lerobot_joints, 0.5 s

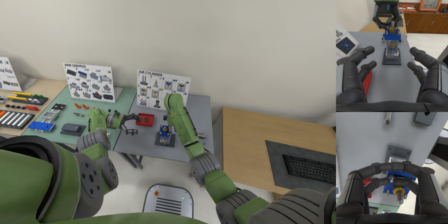R joints -30 6 42 61 127 139 -38, 486 41 148, 0 0 -100, -97 -26 0, 0, tips 18 -5 129, 18 4 129, -18 11 131, -18 -13 131. L joints 39 18 37 14 134 -165 41, 461 259 160, 0 -97 -26, -100 0 0, 72, tips 18 44 147, 18 -44 147, -18 -43 147, -18 44 146. Torso joints 826. Base. Camera 106 14 843, 58 8 -81, 14 -99 0
{"right_j1.pos": -30.3, "right_j2.pos": 6.1, "right_j3.pos": 41.6, "right_j4.pos": 60.7, "right_j5.pos": 127.1, "right_j6.pos": 138.7, "right_j7.pos": -37.7, "right_grip.pos": 0, "right_thumb_x.pos": 17.5, "right_thumb_y.pos": -5.4, "right_thumb_z.pos": 129.0, "right_index_x.pos": 18.4, "right_index_y.pos": 4.0, "right_index_z.pos": 129.1, "right_middle_x.pos": -18.4, "right_middle_y.pos": 10.7, "right_middle_z.pos": 131.1, "right_ring_x.pos": -18.4, "right_ring_y.pos": -12.9, "right_ring_z.pos": 131.1, "left_j1.pos": 38.6, "left_j2.pos": 18.2, "left_j3.pos": 37.4, "left_j4.pos": 13.9, "left_j5.pos": 134.3, "left_j6.pos": -165.0, "left_j7.pos": 41.4, "left_grip.pos": 57, "left_thumb_x.pos": 18.4, "left_thumb_y.pos": 44.0, "left_thumb_z.pos": 146.6, "left_index_x.pos": 18.4, "left_index_y.pos": -44.2, "left_index_z.pos": 146.7, "left_middle_x.pos": -18.4, "left_middle_y.pos": -43.4, "left_middle_z.pos": 146.9, "left_ring_x.pos": -18.4, "left_ring_y.pos": 44.3, "left_ring_z.pos": 146.4, "t1.pos": 825.7, "forward.pos": 0.0, "left.pos": 0.0, "turn_left.pos": 0.0}

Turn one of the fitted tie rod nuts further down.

{"right_j1.pos": -30.2, "right_j2.pos": 6.1, "right_j3.pos": 41.7, "right_j4.pos": 60.6, "right_j5.pos": 127.0, "right_j6.pos": 138.8, "right_j7.pos": -37.8, "right_grip.pos": 12, "right_thumb_x.pos": 18.4, "right_thumb_y.pos": -15.0, "right_thumb_z.pos": 130.3, "right_index_x.pos": 18.4, "right_index_y.pos": 14.9, "right_index_z.pos": 130.4, "right_middle_x.pos": -18.4, "right_middle_y.pos": 16.3, "right_middle_z.pos": 130.4, "right_ring_x.pos": -18.4, "right_ring_y.pos": -15.8, "right_ring_z.pos": 130.2, "left_j1.pos": 38.6, "left_j2.pos": 18.1, "left_j3.pos": 37.5, "left_j4.pos": 14.0, "left_j5.pos": 134.3, "left_j6.pos": -165.0, "left_j7.pos": 41.4, "left_grip.pos": 57, "left_thumb_x.pos": 18.4, "left_thumb_y.pos": 43.9, "left_thumb_z.pos": 146.6, "left_index_x.pos": 18.4, "left_index_y.pos": -44.3, "left_index_z.pos": 146.7, "left_middle_x.pos": -18.4, "left_middle_y.pos": -43.7, "left_middle_z.pos": 146.9, "left_ring_x.pos": -18.4, "left_ring_y.pos": 43.9, "left_ring_z.pos": 147.2, "t1.pos": 825.7, "forward.pos": 0.0, "left.pos": 0.0, "turn_left.pos": 0.0}
